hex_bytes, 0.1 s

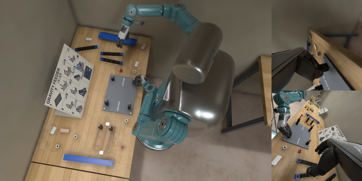R -31 1061 761, 0 100 0, -57 0 -82, 60, tips 15 9 125, 21 84 126, 4 84 125. L 52 1235 546, -70 70 13, -17 2 -99, 8, tips 15 -31 124, 15 -61 125, 7 -45 63. Base. Camera 1282, 4 93 36, 100 -5 0

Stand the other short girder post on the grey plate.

80080080080080080060C800800800800800800800800800800800800800800800FFF8008008008008008008008008008007F280A
